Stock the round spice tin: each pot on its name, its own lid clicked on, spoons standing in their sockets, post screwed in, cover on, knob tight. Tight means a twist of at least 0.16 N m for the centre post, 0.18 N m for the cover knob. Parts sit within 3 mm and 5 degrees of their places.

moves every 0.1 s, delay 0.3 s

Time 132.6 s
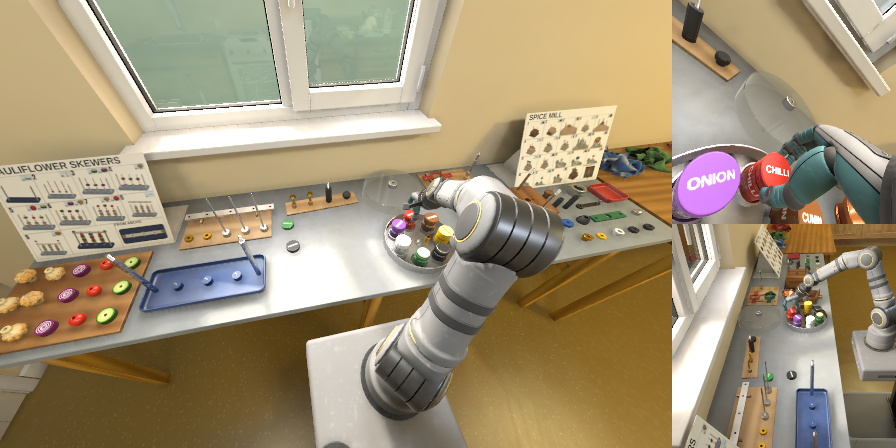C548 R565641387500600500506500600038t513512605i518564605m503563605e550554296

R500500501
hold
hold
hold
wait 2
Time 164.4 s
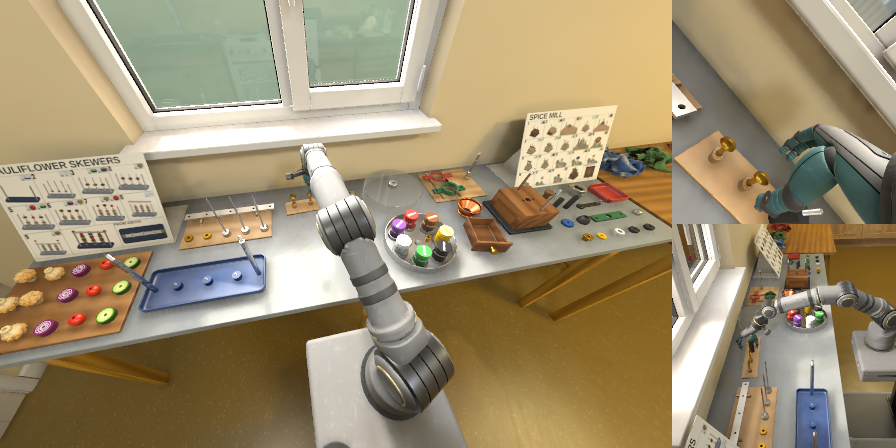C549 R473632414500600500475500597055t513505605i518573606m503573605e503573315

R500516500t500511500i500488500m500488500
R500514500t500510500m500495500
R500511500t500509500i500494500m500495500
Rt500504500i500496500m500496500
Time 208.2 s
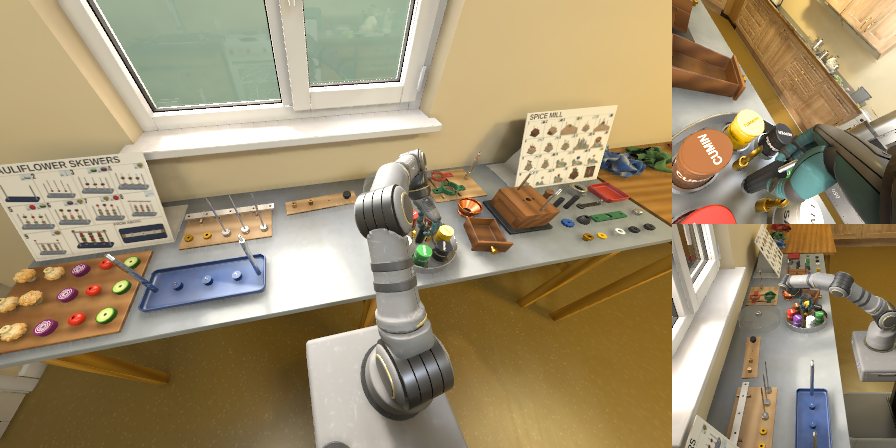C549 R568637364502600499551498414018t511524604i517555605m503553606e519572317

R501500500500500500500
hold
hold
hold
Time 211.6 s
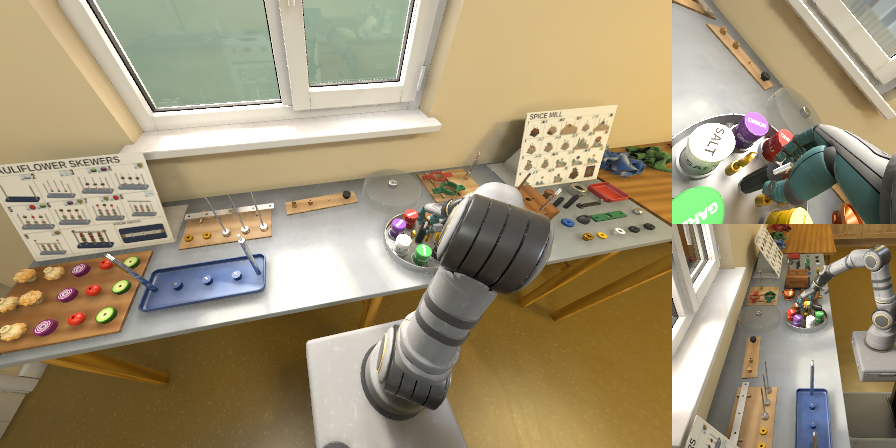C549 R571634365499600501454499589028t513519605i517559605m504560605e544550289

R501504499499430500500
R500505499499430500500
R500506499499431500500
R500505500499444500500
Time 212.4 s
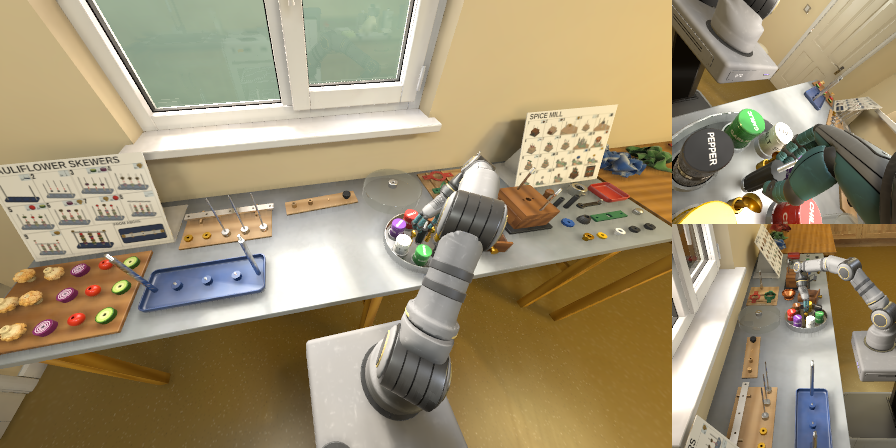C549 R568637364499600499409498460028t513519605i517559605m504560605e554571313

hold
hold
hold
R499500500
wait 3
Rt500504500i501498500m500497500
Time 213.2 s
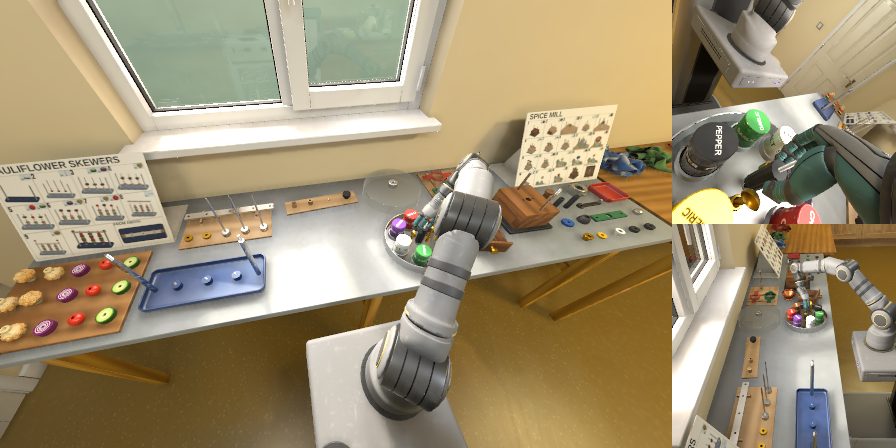C549 R568637364499600499410498456028t513519605i517559605m504560605e554572313

Rt500506500i501496500m500495500
hold
Rt500501500i500496500m500495500
Ri500501500m500495500
Rt500502499i499500500m500499500
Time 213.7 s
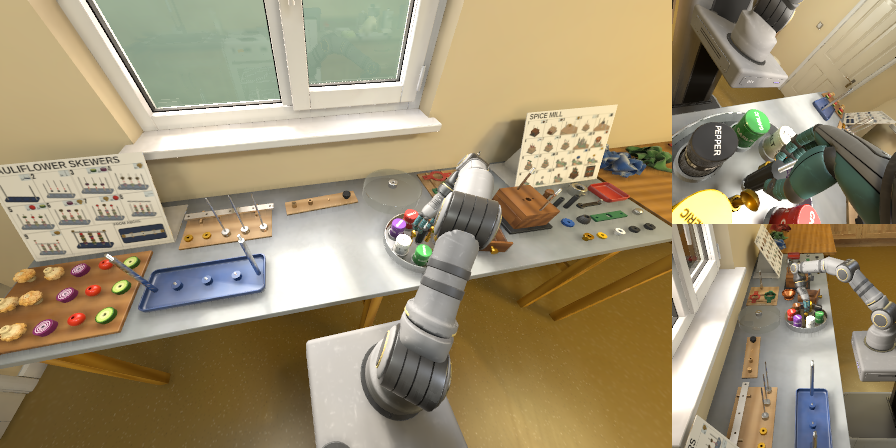C549 R568637364499600499410499456021t513522605i518557605m504556605e554572313

R500500501500502500500t500509498i499496499m500499499
R500500501500506500500t501515496i499492498m500498498
R500500500500515500500t501512497i500494499
R500500500500533500500t501513496i500493498m500496498
R499500500500550500500m500496499
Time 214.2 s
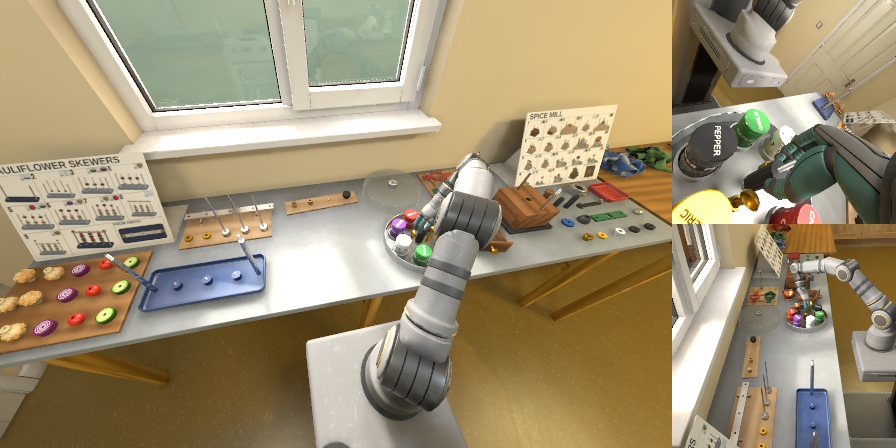C549 R568637364499600499409498458019t513523605i517556605m504554605e554572313

R500500500500563500500
R500499500500568500500
R500499501501570500500t502515496i499492498
R500499501501570500500t502516496
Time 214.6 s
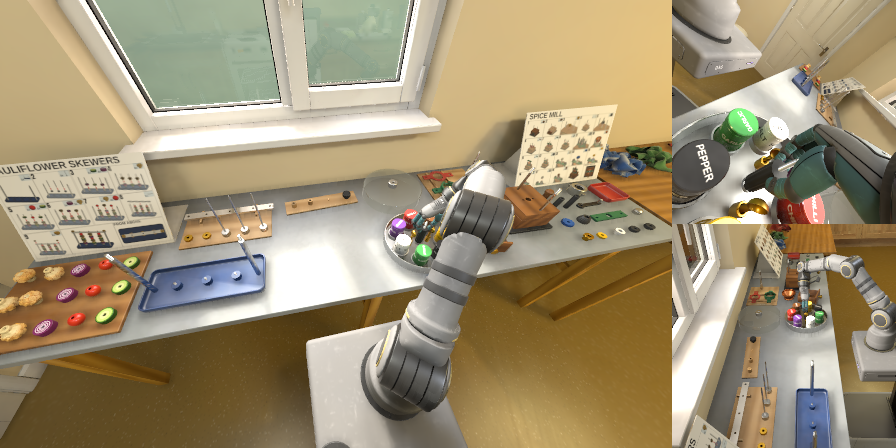C549 R568638364499600499400499506018t512524604i518555605m504554605e553564306

R500500501501570500500t502518494i499491497m500496498
R500500501500569500500
R500500501500567500500t502518494
R500500500500563500500t502518495
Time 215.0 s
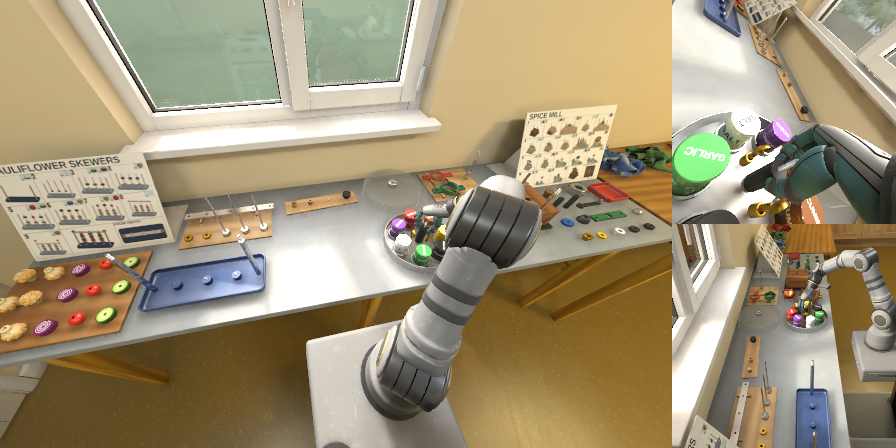C549 R571637365499600501437499578018t513523605i518555605m504553605e548552293

R500500501501553500500
R500499501501541499500
R500500502501531499500
R500500502500527499500
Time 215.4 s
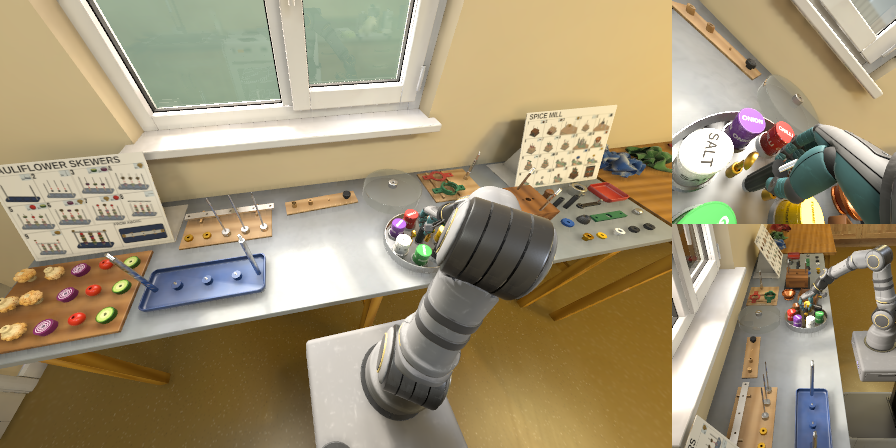C549 R571637364499600501508499600018t512524604i518556605m503554605e540547282

R500500502501526500500
R500500502501527500500
R500500502500530500500e484501508
R501500502500533500500
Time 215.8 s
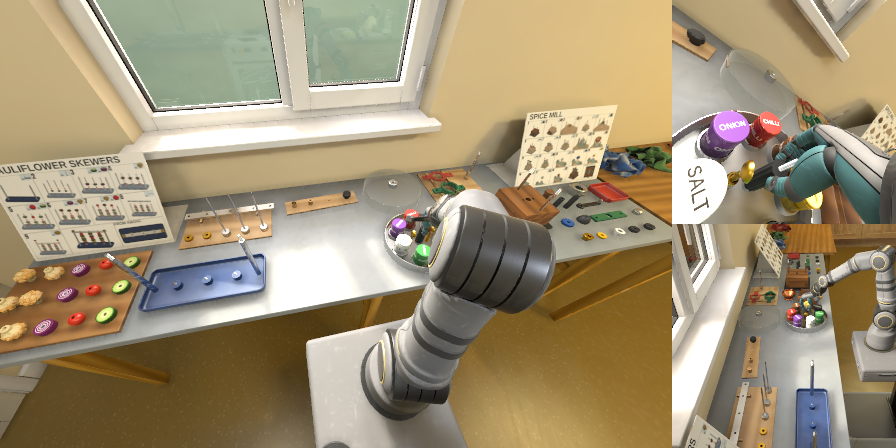C549 R571637364500600501541499591018t512525604i518556605m503554605e536546280

R501499502500535499500
R502499502500540498500
R502499502500551498500
R502499502500562499500
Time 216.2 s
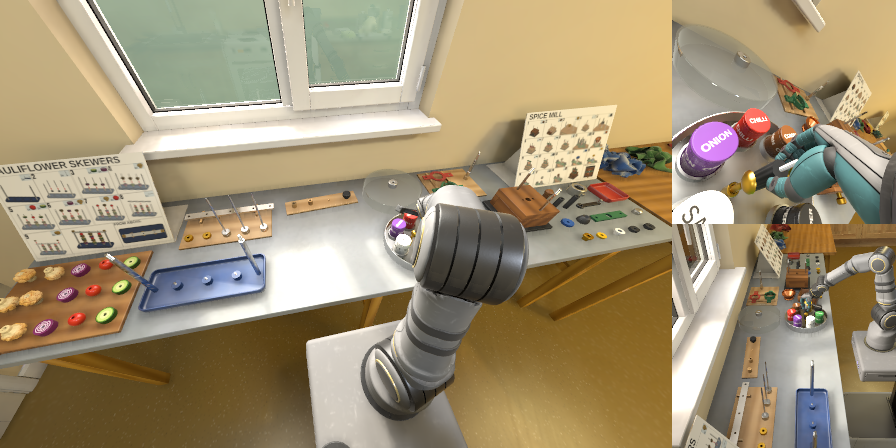C549 R571637364499600501571499571018t512525604i517556605m503554605e531547282

R501499501500568499500
R501500501500570499500
R501500501500571500500
R501500500500571500500t505518494i500492498m500496499
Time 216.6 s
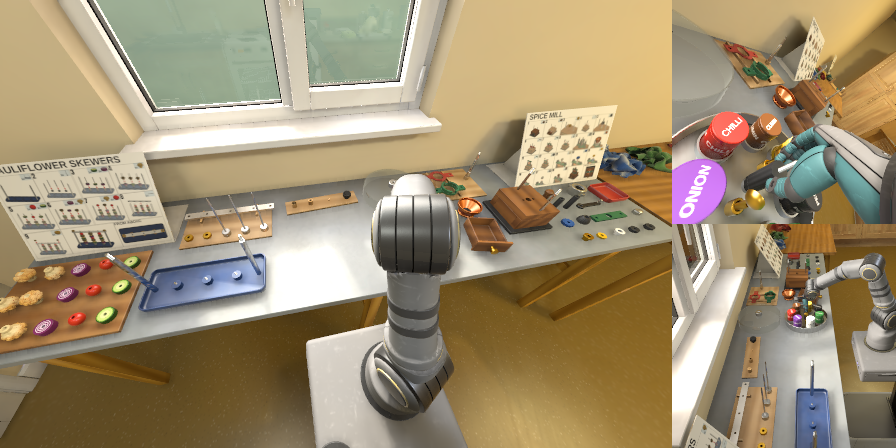C549 R572636364501600501599499513018t511523605i517554605m503554604e520552294

R500500500500571501500
R500501500499562501500
R500501500499540501500
R500500500499520501500
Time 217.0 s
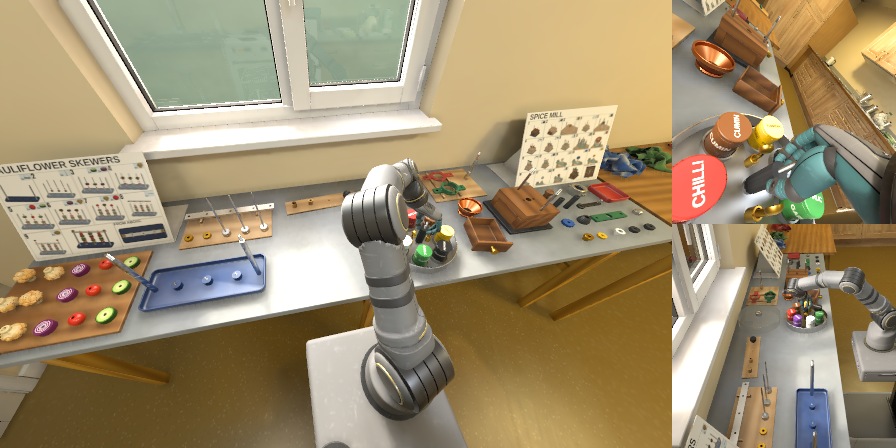C549 R569637364503600501577498437018t511524605i518554605m503554605e514567311

hold
R501500500
hold
Rt504515496
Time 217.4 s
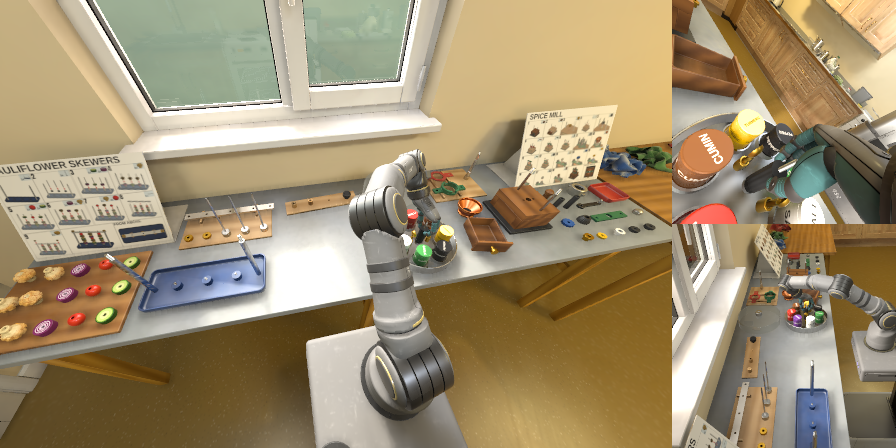C549 R568638364503600499550498414018t512524605i518555605m503554605e517573318

Rt502506498i500497499m500498499
R501500500500499502500t500499500i500501500m500501500
R501499500500493502500t500499500
R501498500500485501500t500499500i500502500m500502500
R500496500500468500500t500498500i500503500m500503500
R500494500500451500500t500497500i500504500m500504500
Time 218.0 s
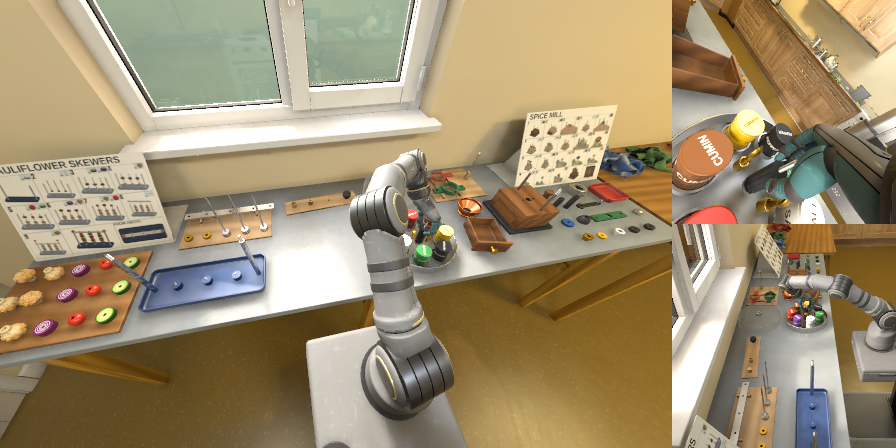C549 R568638364502600499552498415021t512522605i518556605m503555605e517573318

R499494500499438500500t500497500i500502500
R499497500499432500500
R499499500499430500500
R499501500500430500500t501500500
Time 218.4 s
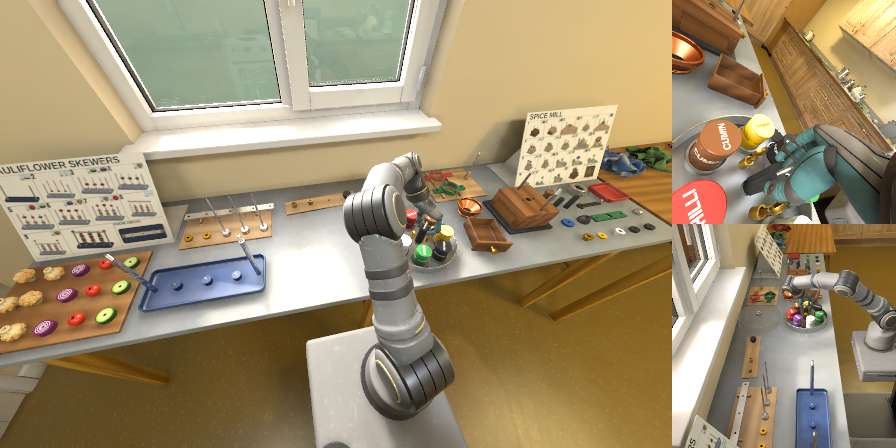C549 R569636364502600500586498449027t512519605i518560605m503559605e513564308

R499501500500430501500
R498502500500431501500
R498501500500442500500
R499500500500455500500
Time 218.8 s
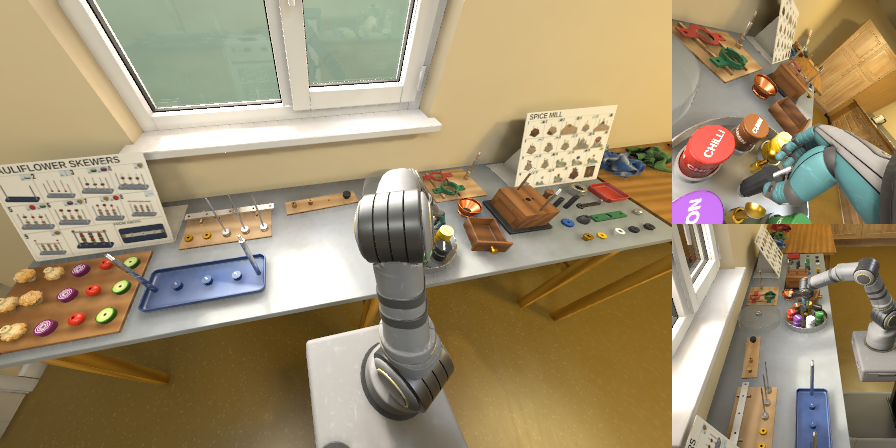C549 R569636364502600501596498528028t512518605i518559605m503559605e519551290

R500499500500466500500
R501499500501471500500
R501499500501473500500
R501499500501473500500
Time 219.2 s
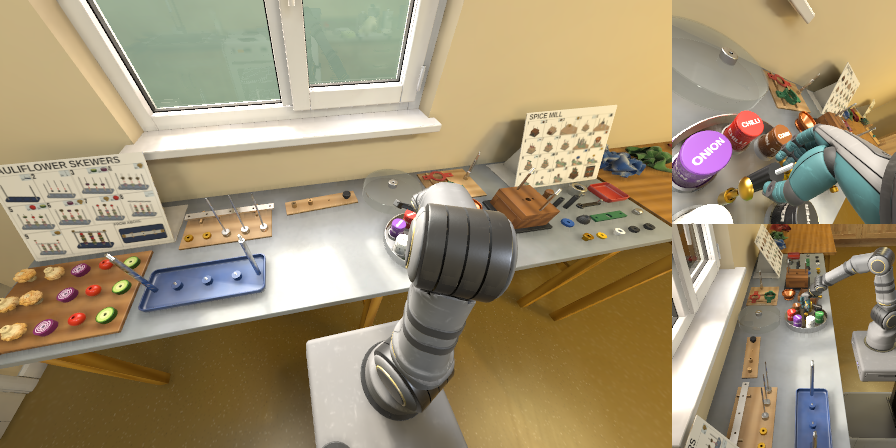C549 R571635364500600501564499576028t512519605i518559605m503559605e532546281

R501499500500473500500
R501499501500473500500
R500499502500473500500
R499499502501473500500
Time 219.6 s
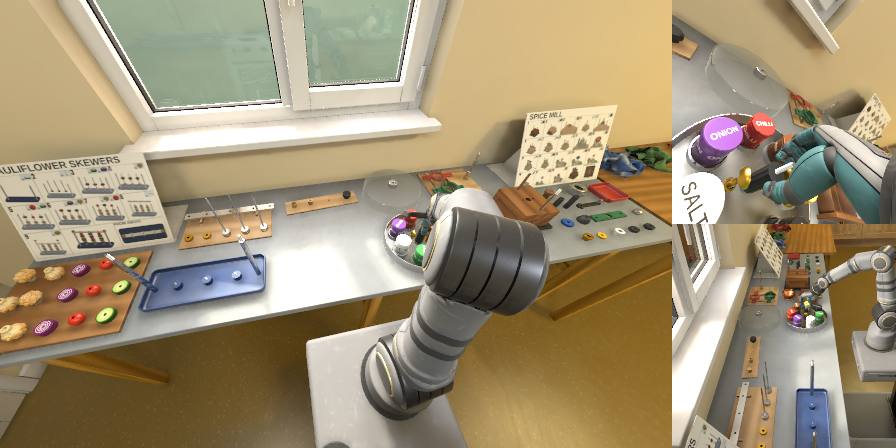C549 R571635364500600501538499593028t512519605i518559605m503559605e536546279

R499499502501467500500e511503511
R500499501501454500500
R501499501501441500500
R500499501501434501500
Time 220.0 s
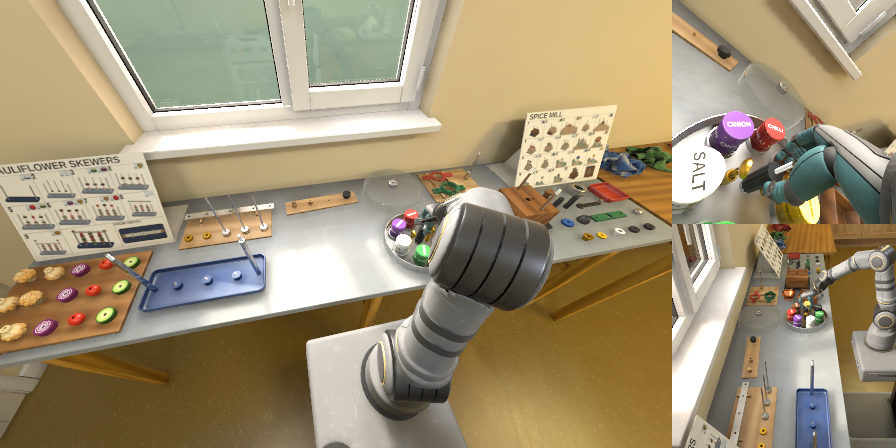C549 R571635364500600501506499600028t512519605i518559605m503559605e538547281

R500500501500431501500
R500501500500430501500
R501502499500430500500
R501504499499430500500
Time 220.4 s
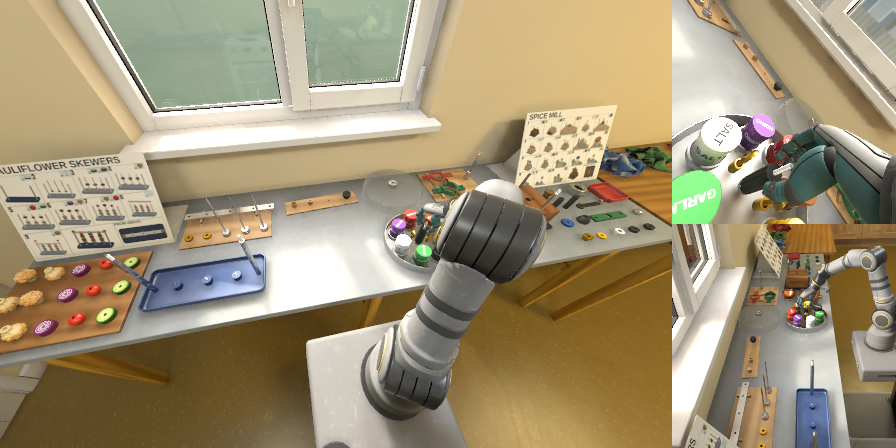C548 R569635369499600501439498579028t512519605i518559605m503559605e544552297

R501505499499431500500
R500506500499431500500
R500505500499441501500
R500503500499463500500
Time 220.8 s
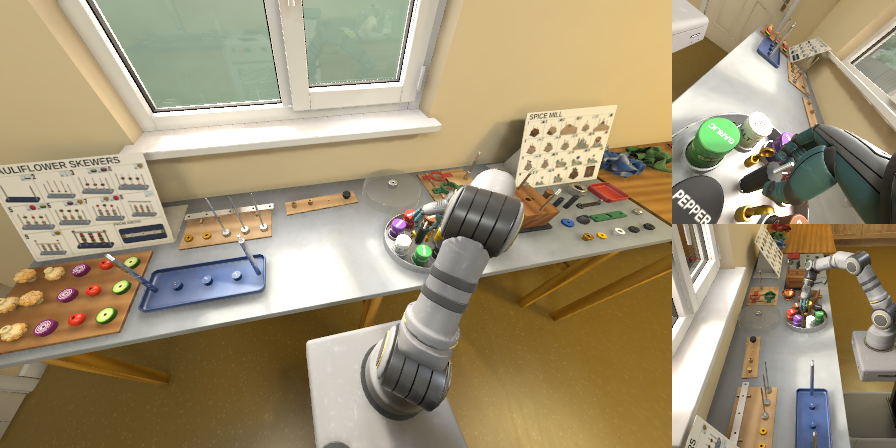C548 R570636368499600500400499509028t512519605i518559605m503559605e552564311

R500501500499483500500
hold
hold
hold
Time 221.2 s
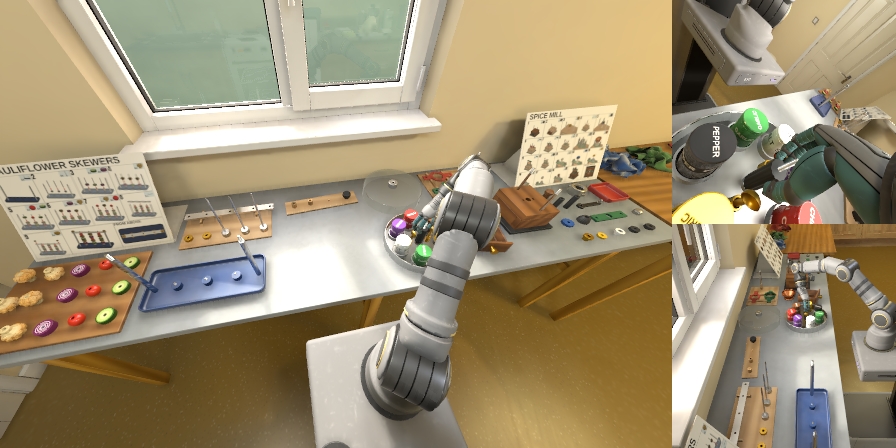C549 R569637367499600499409498458028t512519605i518559605m503559605e553571317

Rt500503500i500498500m501498500
Rt500506500i500496500m501495500
Rt500506500i500496500
Rt500506500i500496500m500495500
Rt500500499i499500500m500495500
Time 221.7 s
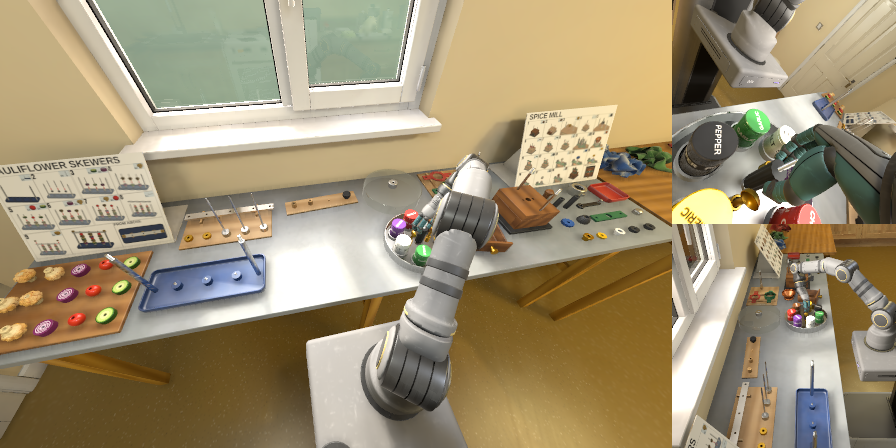C549 R569637367499600498410498457024t512521605i518558605m504558605e553572317

Rt500503499i499499500m500499500
R500500500500501500500t501510498i499495499m500498499
R500500500500506500500t501514496i500492498m500498498
R500500500500513500500
R500500500500531500500i500492498m500496499
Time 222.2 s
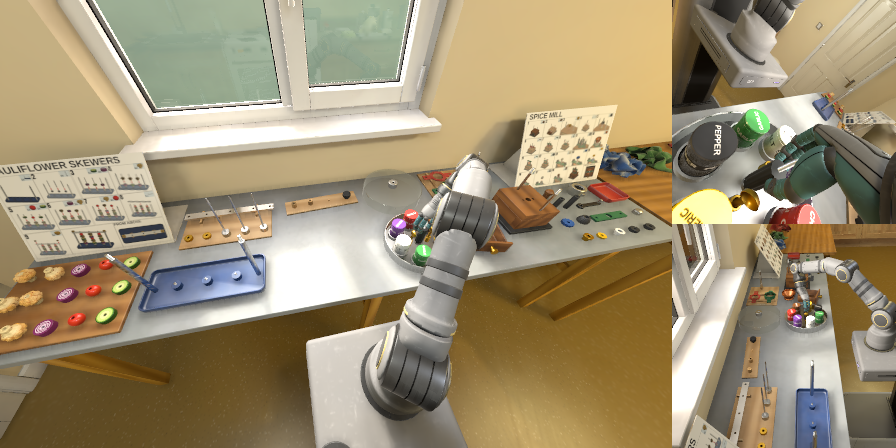C549 R569637367499600498410498457020t512523605i517557605m504554606e553572317

R500500500500549500500t502514497i499491498m500496499
R500500500501562500500t503514496m500496499
R499499500501568500500t503515496i499490497
R499499500500570500500t503517495i499490497
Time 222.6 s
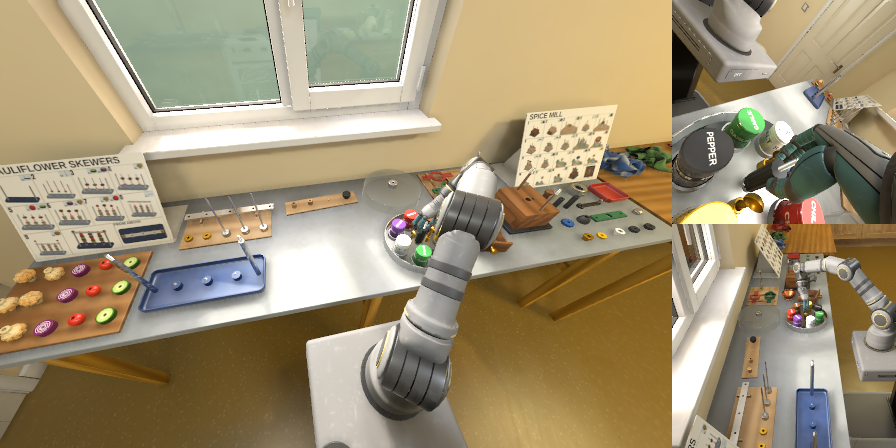C549 R569637367498600499401498486018t511524604i518556605m504554605e553567313

R499500500500570500500t503518494m500496498
R500500501500570500500
R500500501500569500500
R500500501500567500500
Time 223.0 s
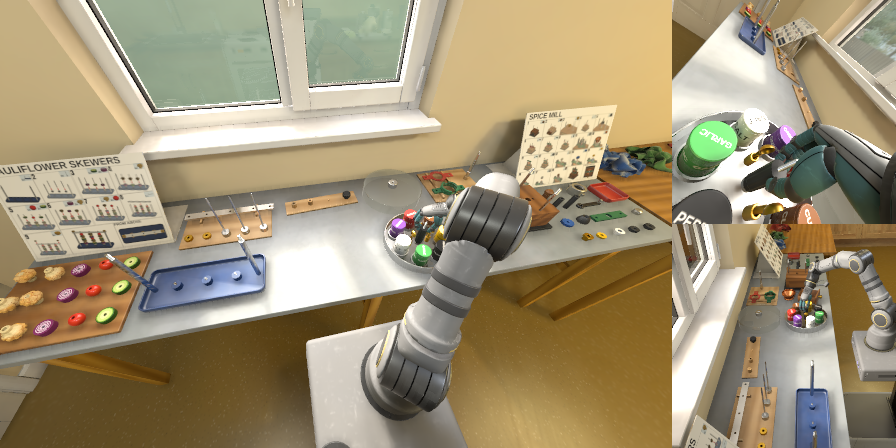C548 R570638368499600500422499562017t512524605i518555605m503553605e548556301

R499500500500564500500
R499500500501555499500
R499500501501542499500
R500500502501532499500i500489497
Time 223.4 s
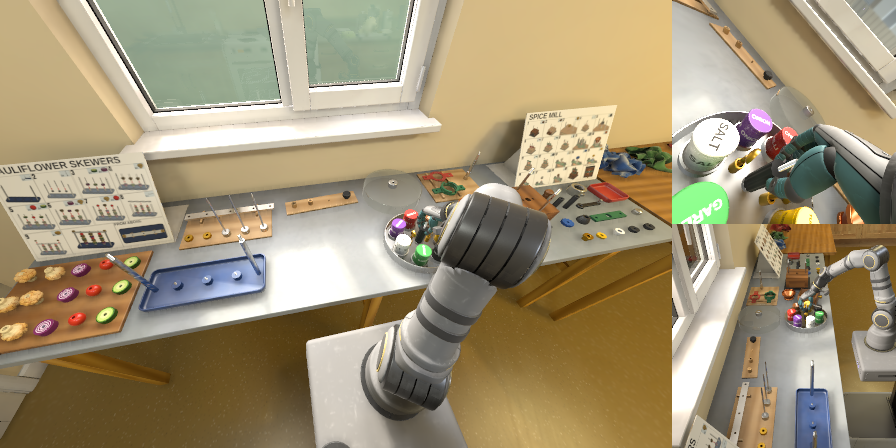C548 R570638368499600500490500600017t511524604i518555605m503553604e539548288

R500500502500527499500
R499500502500525500500
R499500502500526500500
R500500502500530500500e479502509
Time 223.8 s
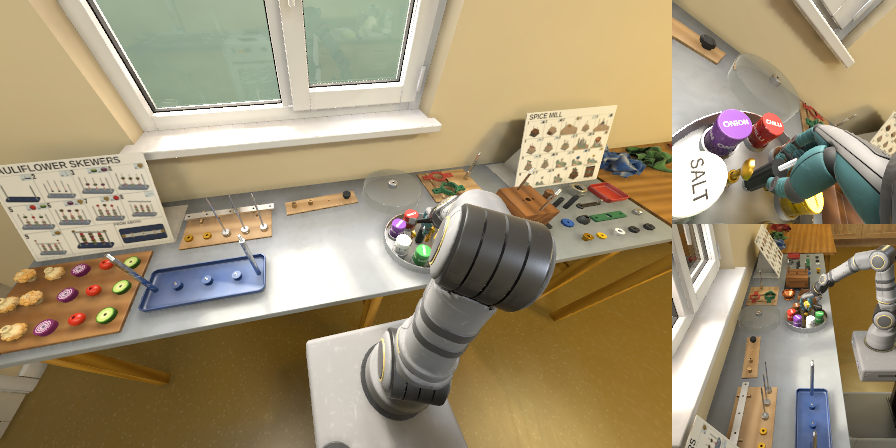C548 R570638368500600501535499594017t512525604i518556605m503553605e535547284

R500500503500534499500
R501499503500536498500
R501499503500542498500t505516495i499488496
R501499502500552498500
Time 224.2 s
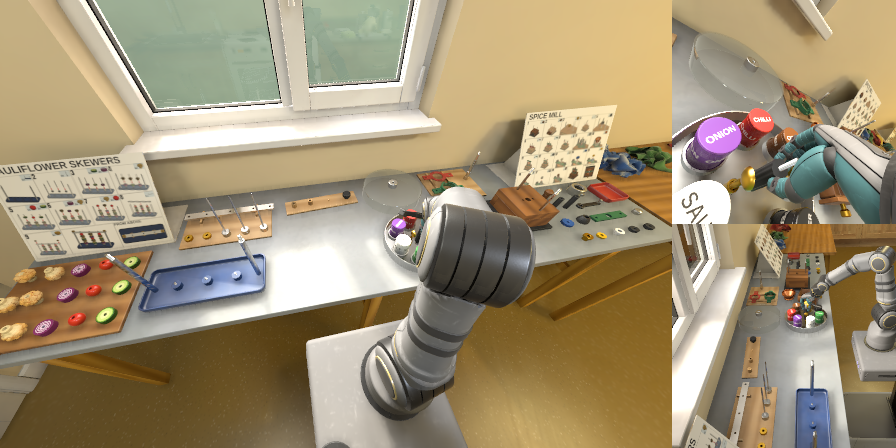C548 R569638368499600501564500577017t511525604i518556605m503554605e529547286

R501499502500562498500
R501499502500568499500
R500499502499570499500
R500500502499571500500t505519494i499491497m500498499
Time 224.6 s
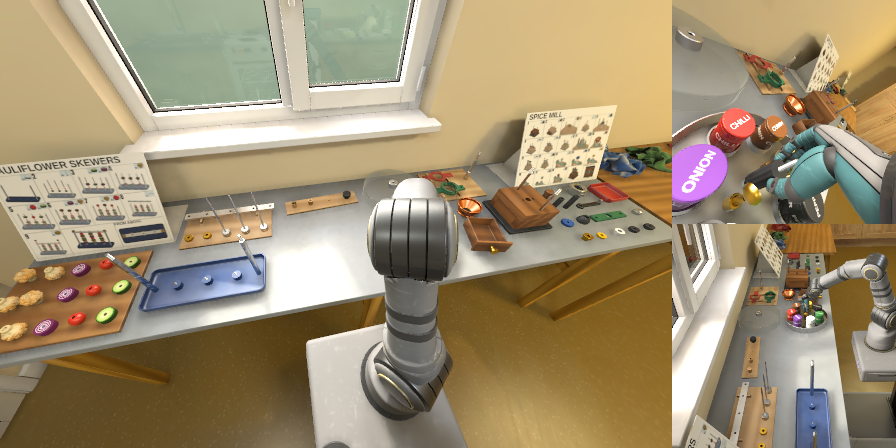C549 R571637364501600501595499531017t511524604i518554605m503552604e518552291

R500500502499570500500
R500500501499570500500
R500500501499559500500t507519494
R500500501499538501500
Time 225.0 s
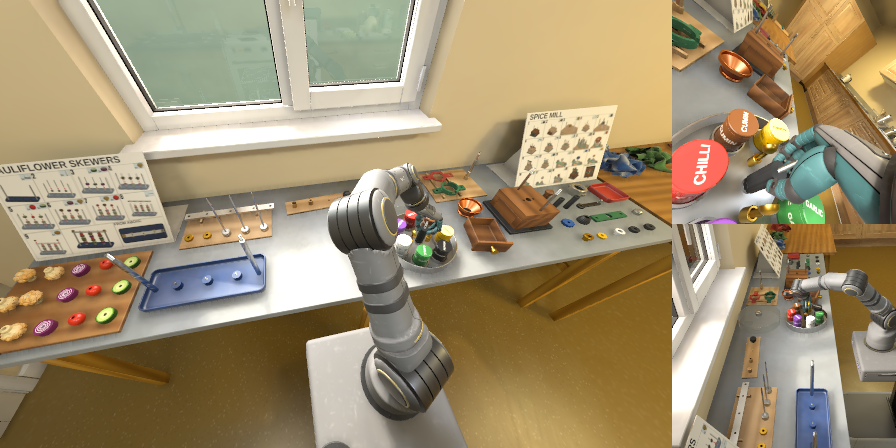C549 R569638364502600501588499452017t510523604i518554605m503553604e508566308

hold
hold
hold
hold
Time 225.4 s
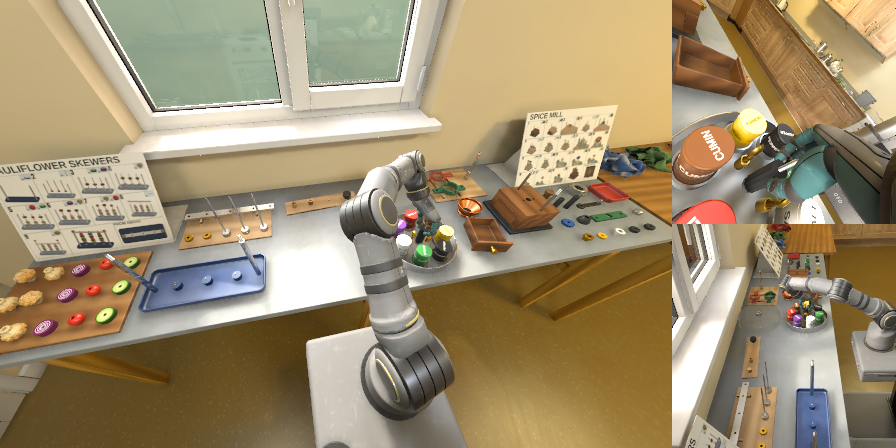C549 R568638364502600499551498414017t511524604i518555605m503553604e514576319

Rt503510498i499494499m500498500
R502499500500498500500t500501500i500499500m500499500
R502499500499492500500t500499500i500501500m500501500
R501498500499482500500t500499500i500502500m500502500
R501495501499464500500t501499500i500503500m500503500
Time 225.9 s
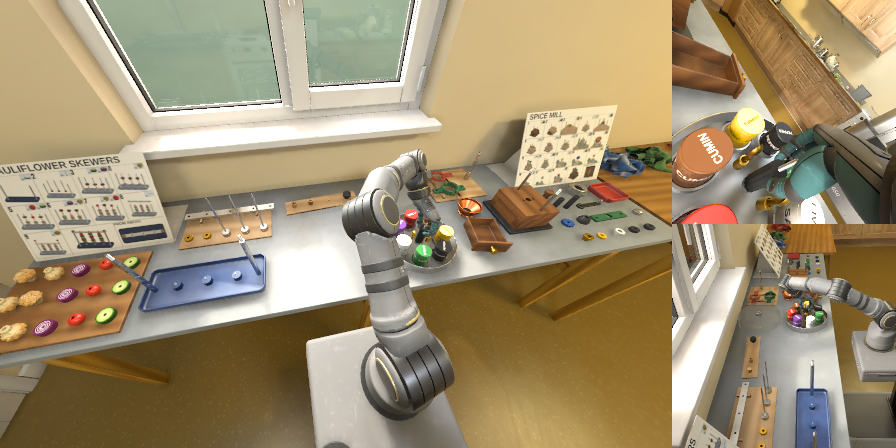C549 R568638364502600499551499414019t511523605i518556605m503554605e514576319

R500493501500448501500t501499500i500503500m500503500
R500494500500437501500t501498500m500503500
R499497500500432500500t500498499i500500499
R499499500500430499500
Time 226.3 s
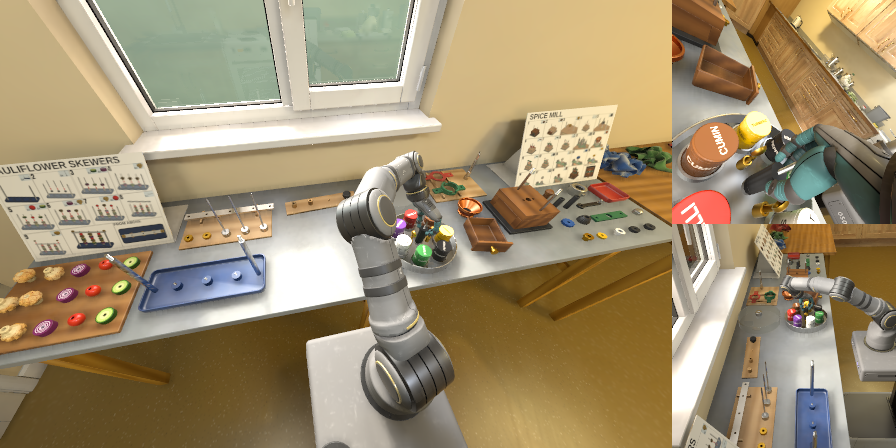C549 R569637364502600500577498436024t511521605i518558605m503556605e510570312

R499501500499430500500
R499501500499430500500i500500501
R499502500500432500500t501500500i500501501m500501500
R498501500500443500500m501501500
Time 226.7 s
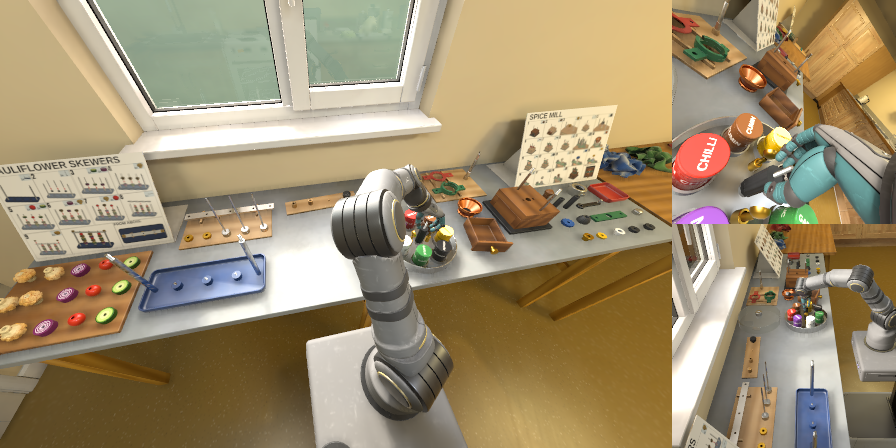C549 R569636364502600501599498511027t511519604i518558604m503558605e512555295

R499500500501457500500
R499499501501467500500
R500499501501471500500
R501499500500472500500
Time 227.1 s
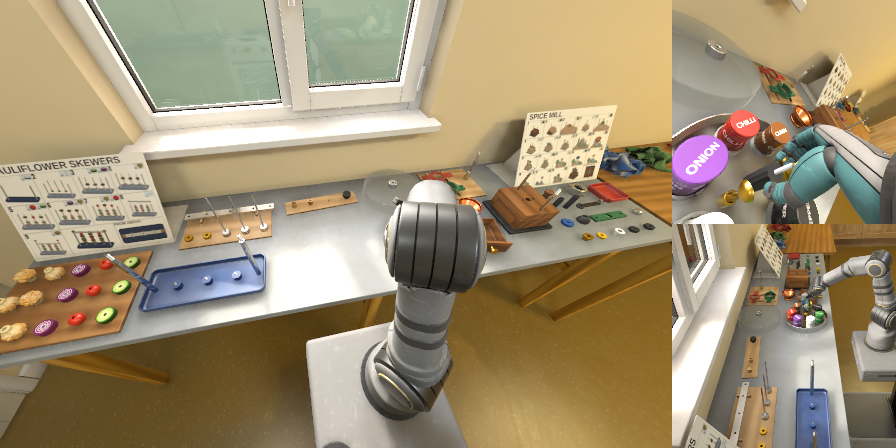C549 R571635364501600501570499572028t512519604i518559605m503559605e529547282

R501499500500473500500
R501499500500473500500
R501499501500472500500
R500499501501472500500
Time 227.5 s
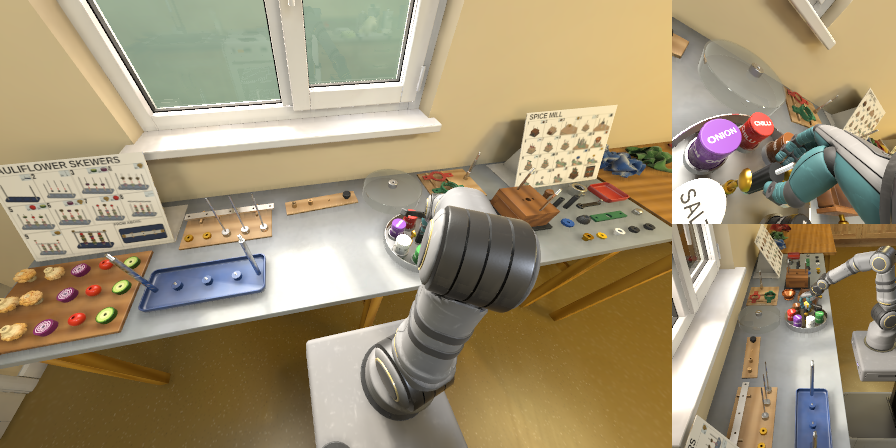C549 R571635364500600501543499590028t512519604i518559605m504559605e535546279

R500498502501470500500e510502507
R500499502501460500500
R500499502501447500500
R500499501501436501500
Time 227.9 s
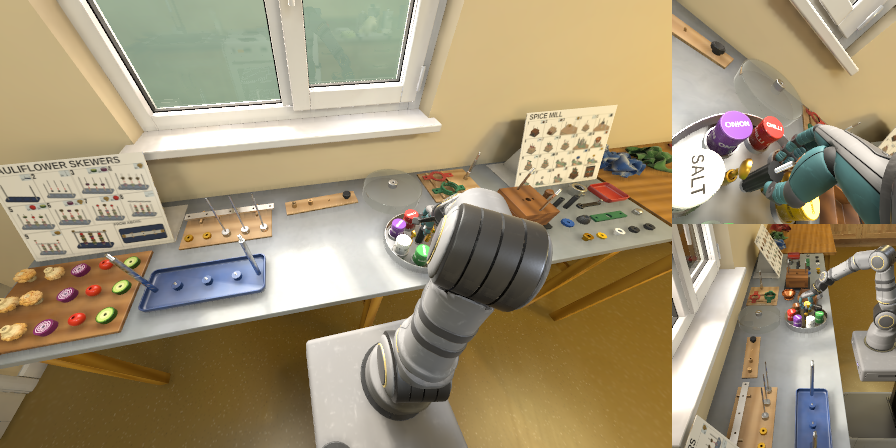C549 R571635364500600501511499599028t512519604i518559605m504559605e538546281

R500499501501431501500
R501500500500430501500
R501501499500430500500
R501503499499431500500
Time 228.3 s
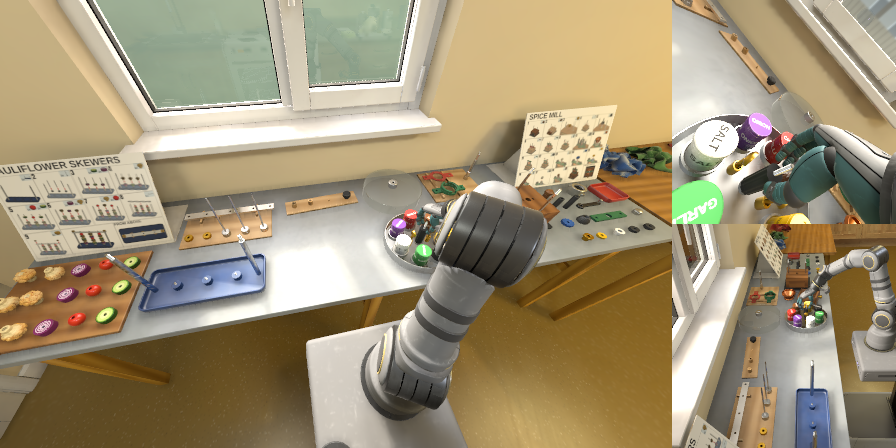C548 R569636369499600501447498585028t512519604i518559605m504559605e543551295

R500505499499431500500
R500506499499431500500
R500506499499433500500
R501504500499452500500
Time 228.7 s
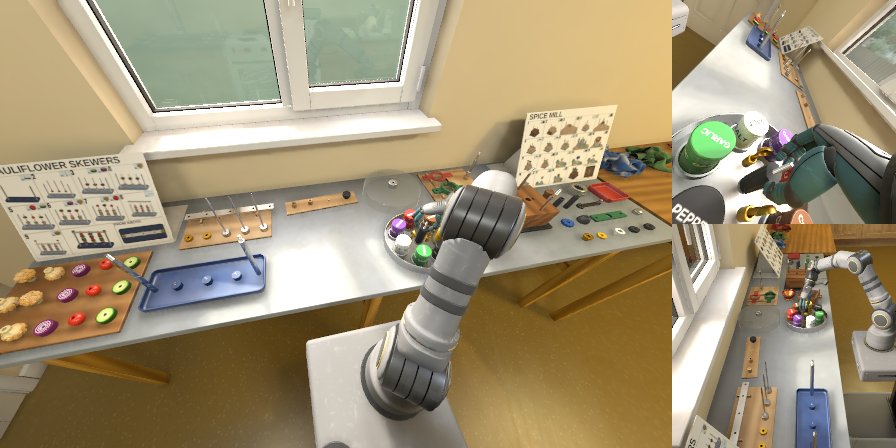C548 R569636368499600500402499519028t512519604i518559605m504559605e551562309

R500502500499474500500
hold
hold
hold
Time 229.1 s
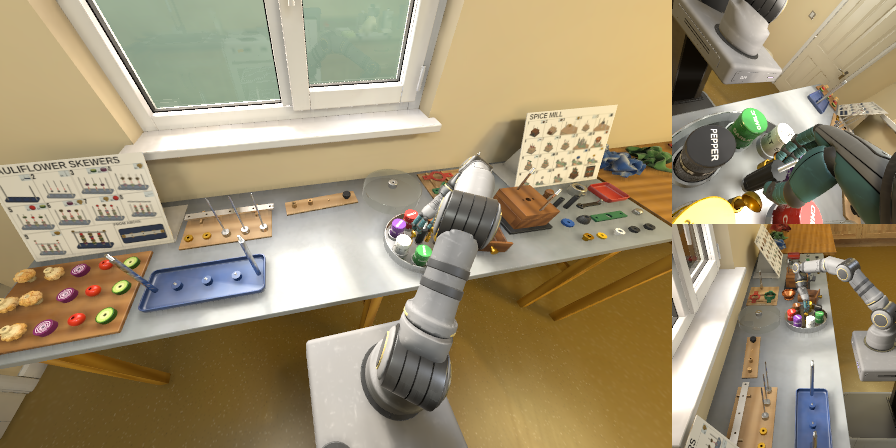C549 R569637367499600499409498459028t512519604i518559605m504559605e553571317

R500500500500500500500t500501500i500498500m500498500
Rt500504500i500495500m500496500
Rm500496500
Rt500504500i500495500m500496500
Rt500498500i500500499m500496500
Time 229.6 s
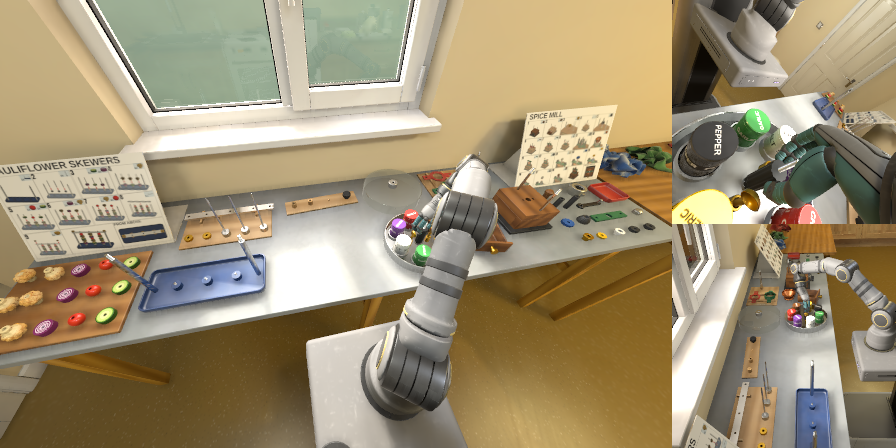C549 R569637367499600499410498457025t512520604i518557605m504558605e553571317

Rm500496500
Rm500498500
Rt501506499i499495499m500499499
R501500501500501500500t501512498i499491499m500498499
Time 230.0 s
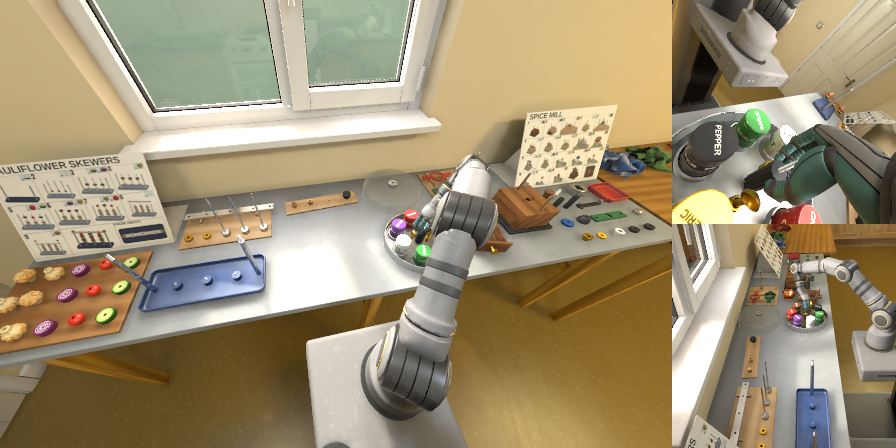C549 R569637367499600499410498457022t512520604i518556605m504554605e553571317

R501500501500506500500t502517496i499488497m500496498
R500500501500513500500t501510498i500492498m500497499
R500500500500531500500i500491498m500496499
R500500500500549500500t501510497i499490497m500496498
R500500500500562500500t501509498i499492498m500497499
